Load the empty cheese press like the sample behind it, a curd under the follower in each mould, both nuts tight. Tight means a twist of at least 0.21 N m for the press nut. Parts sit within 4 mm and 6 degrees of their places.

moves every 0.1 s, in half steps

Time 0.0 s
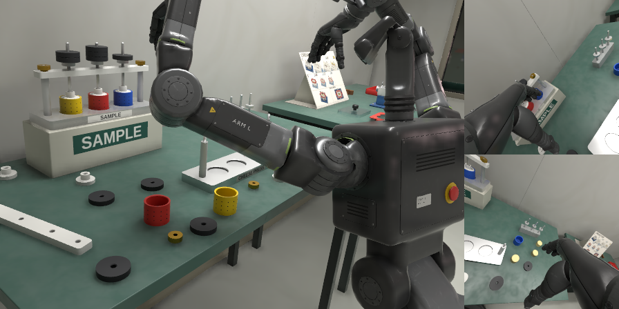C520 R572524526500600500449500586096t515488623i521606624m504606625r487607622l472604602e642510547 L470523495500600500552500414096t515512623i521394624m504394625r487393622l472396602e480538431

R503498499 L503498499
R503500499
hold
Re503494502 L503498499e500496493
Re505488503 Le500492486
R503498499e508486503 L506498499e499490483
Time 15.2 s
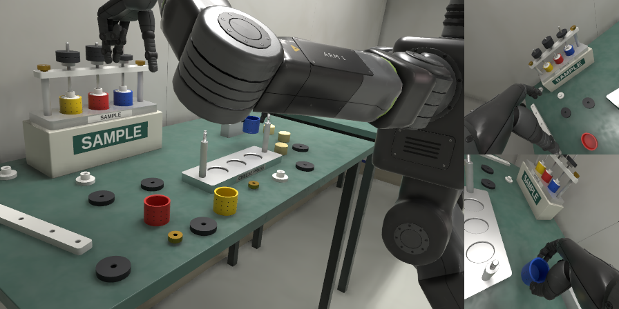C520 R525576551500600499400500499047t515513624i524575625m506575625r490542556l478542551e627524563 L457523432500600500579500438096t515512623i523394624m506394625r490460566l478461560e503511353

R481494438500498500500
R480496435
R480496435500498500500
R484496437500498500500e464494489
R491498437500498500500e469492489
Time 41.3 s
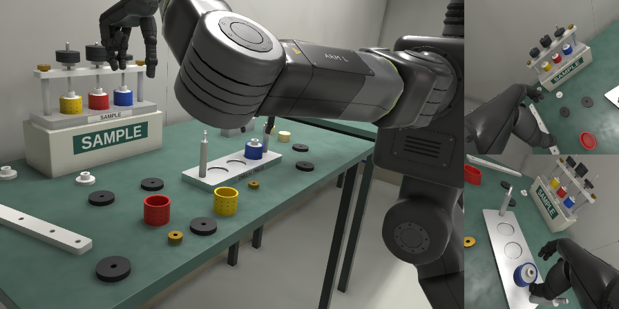C520 R527574520499600501400499502058t515510624i524583626m506583626r490540566l479539560e619524561 L458526432501600500578500437078t515500624i524408626m506407625r490460566l478461560e503512352

R504410505t500499500 L512522496500506500500t500498500i500499500
R505406518e509450504 L512528496500506500500t500494500i500502500m500503500
R508414532500502500500e517452504 L515532495500506500500t500487500i500505500m500507500r500500497l501500498
R513432546500514500500 L518538498500508500500t500501500i500500499m500501500r500500499l501500500
R518450557500524500500 L521540497500508500500i500498500r500500501
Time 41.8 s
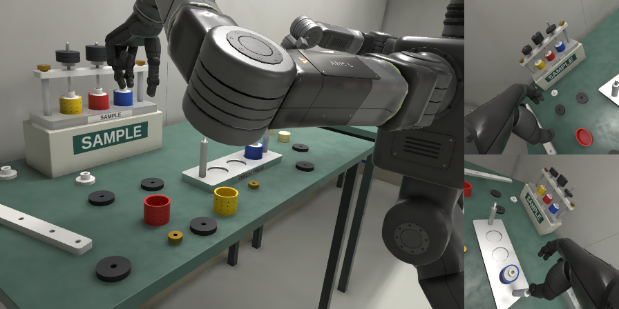C520 R529553527499600502400499508059t515510624i524583626m506584626r490540566l479539560e622513562 L462535431501600500574500432067t515493625i524411625m506411625r490460565l479461559e506514347

R521472566500530500500 L520546494500508500500l500500501
R525484576499532502500 L519546493500510500500
R527494584500534500500 L519548493500510500500
R526498588500532500500 L519548493500508500500
R525500590500532500500e536498504 L520548494502508501500
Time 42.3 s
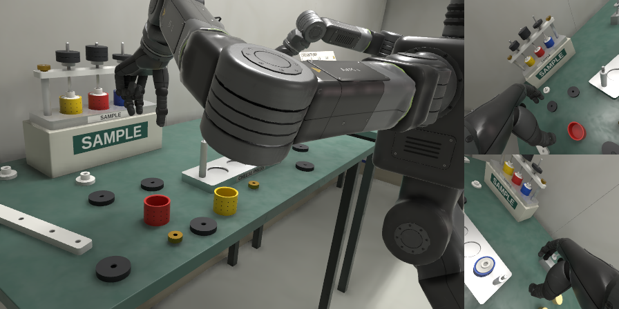C520 R535550548499600501407499537059t515510624i524583626m506584626r490540566l479539560e631513564 L466548429501600500568500427074t515498625i524409626m506409625r490460566l479461560e511517341

R524502592500534500500e529496502 L519548493500508500500
R524498592500534500500 L518548495500510500500
R524498592500532500500 L515548495500510500500
R522498591500532500500 L512548496500508500500
R522500591500534500500 L512548496500508500500
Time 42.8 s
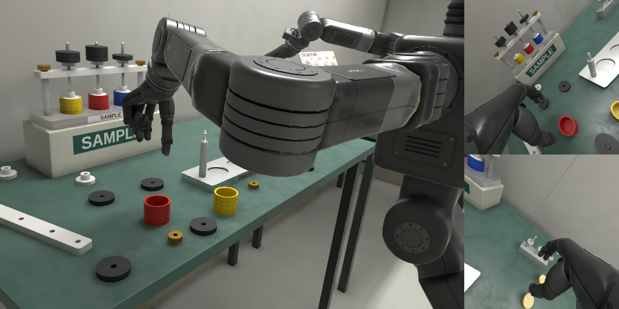C520 R541550572500600501422499563059t515510624i524583626m506584626r490540566l479539560e638513565 L470561428501600500562500421074t515498625i524409626m506409625r490460566l479461560e515519337

R522498591500534500500 L511550498500508500500
R522500588500532500500e503494499 L509550497500506500500
R520504587500532500500 L509550497
R517510577500532500500 L507546497
R518524569500532500500 L506544499
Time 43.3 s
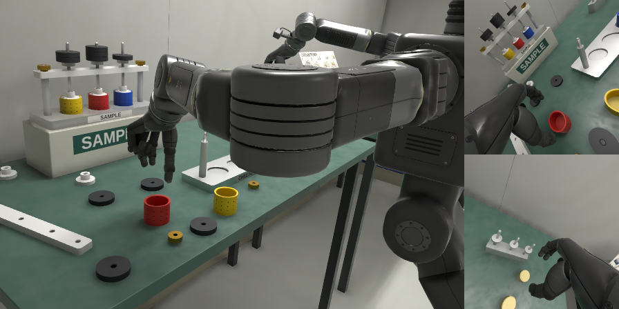C520 R546552594500600500444500583059t515510624i524583626m506584626r490540566l479539560e638513564 L472574427501600500559499419074t515498625i524409626m506409625r490460566l479461560e516519336

R515536557500528500500 L503540499
R514558545501516498500 L504536498
R511580531 L504534498
R506588516502500501500 L504530498
R502590504e502530501 L503526499
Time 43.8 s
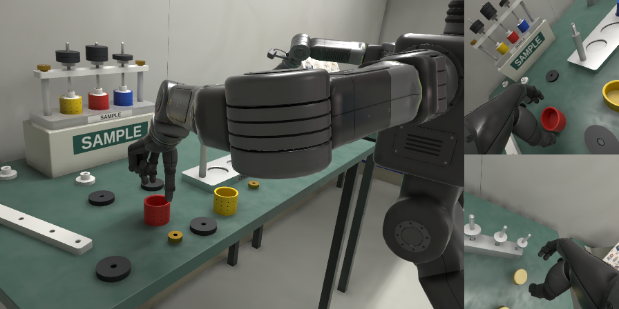C520 R548571603500600500453500588059t515510624i524583626m506584626r490540566l479539560e637520565 L472584427501600500559500419074t515498625i524409626m506409625r490460566l479461560e516520336

R500586500e497526501 L503524499
R499578497 L501522498
R501566498 L501518498
R503560499 L501516498
R502546501 L503512499
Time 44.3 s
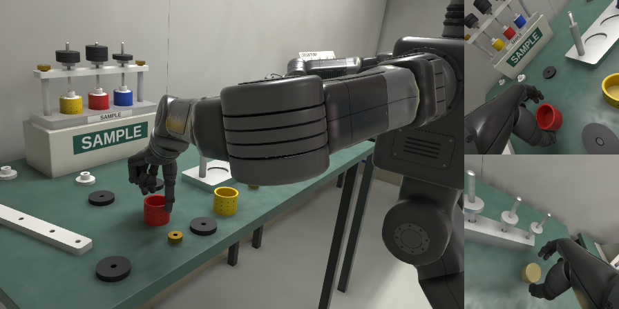C520 R548589603500600500453500588059t515510624i524583626m506584626r490540566l479539560e636527564 L472589427501600500559500419074t515498625i524409626m506409625r490460566l479461560e515522336

R502534501 L502508501
R503524499 L502506501
R503516499
L503500499
hold
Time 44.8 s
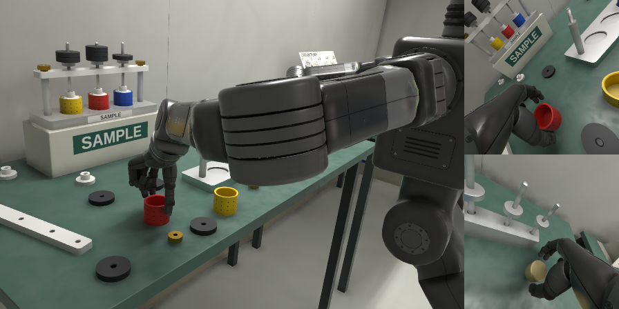C520 R548595603500600500453500588059t515510624i524583626m506584626r490540566l479539560e635529564 L472591427501600500559500419074t515498625i524409626m506409625r490460566l479461560e515522337

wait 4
L503496499
hold
hold
hold
Lt500497500i500503500m500504500
Lt500496500i500504500m500505500
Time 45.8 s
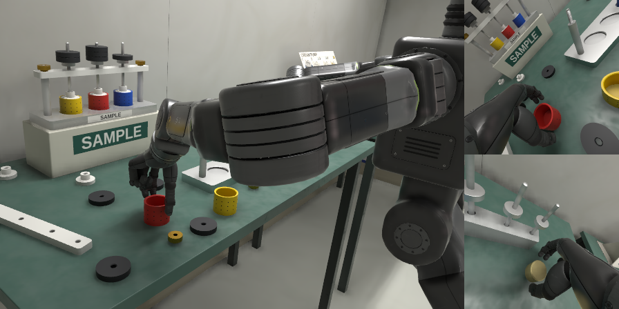C520 R548595603500600500453500588059t515510624i524583626m506584626r490540566l479539560e635529564 L472591427501600500559500419071t515497625i524410626m506411625r490460566l479461560e515522337

Lt500496500i500504500m500505500
Lt500496500i500504500m500505500
Lt500496500i500504500m500505500
Lt500496500i500504500m500505500
Lt500496500i500505500m500505500
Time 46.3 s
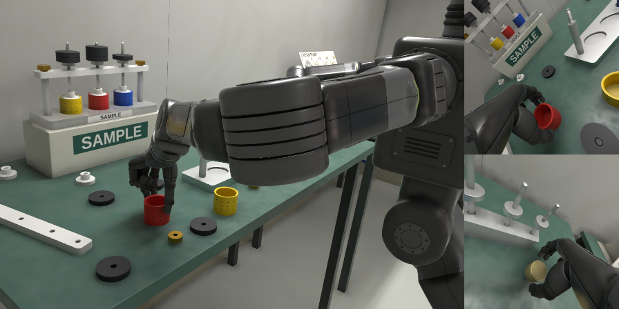C520 R548595603500600500453500588059t515510624i524583626m506584626r490540566l479539560e635529564 L472591427501600500559500419058t515491625i524416626m506419625r490460566l479461560e515522337

Lt500496500i500505500m500505500
Lt500496500i500505500m500505500
Lt500496500i500505500m500505500
Lt500501500i500505500m501500500
Li500505500
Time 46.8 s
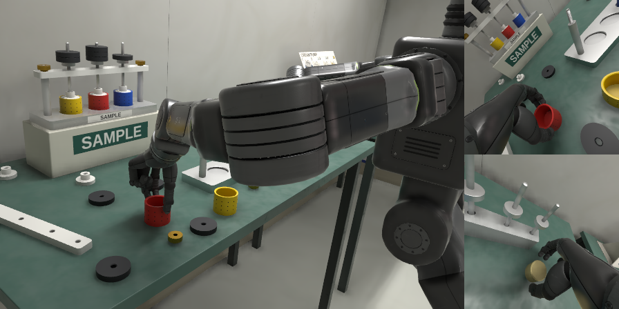C520 R548595603500600500453500588059t515510624i524583626m506584626r490540566l479539560e635529564 L472591427501600500559500419051t516489625i524424626m506422626r490460566l479461560e515522337

Li500506500
Lt500494499i500501499m500503499r500500499
Lt500487499i499502499m499506499r500500497l500500498
Lt501482498i499505499m499508498
Lt501485498i499507499r500500497l501500497
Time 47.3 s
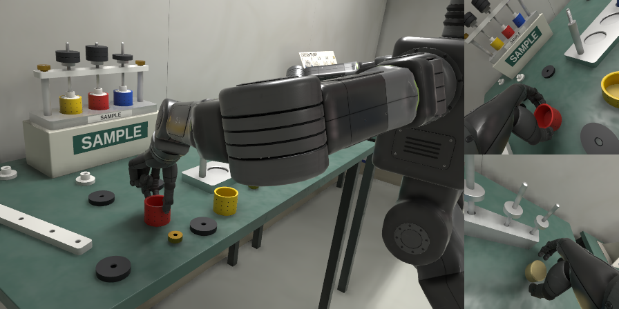C520 R548595603500600500453500588059t515510624i524583626m506584626r490540566l479539560e635529564 L472591427501600500559500419048t515487624i524425625m506423625r490460564l479461558e515522337

Lt501485498i499508499m500509498r500500497
Lr500500497l501499497
Lr500500497
L501494498
L501488498t500485498r500499497l500500498
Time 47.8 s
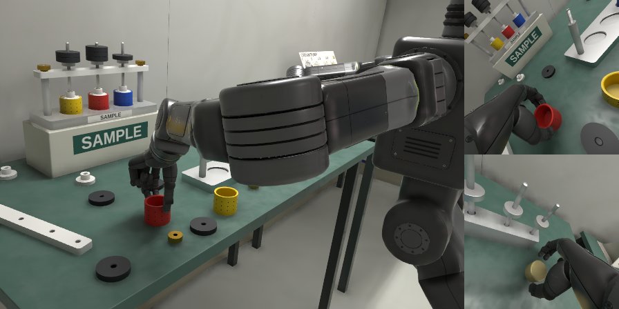C520 R548595603500600500453500588059t515510624i524583626m506584626r490540566l479539560e635529564 L472590427501600500559500419047t516487624i523425625m506424625r490460560l479460554e515522337

L503478499
L502462501
L500444500r499499498l500499498
L501428498
L501414498
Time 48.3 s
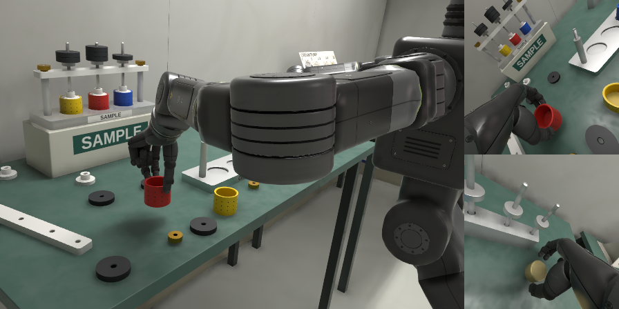C520 R548595603500600500453500588059t515510624i524583626m506584626r490540566l479539560e635529564 L472580426501600500559500419047t516487624i523425625m506424625r490459557l479459552e517521335

L500406500r500498499l500499499
L501404503
L505404510
L509406523e481488519
L521420542500504500500e469488533
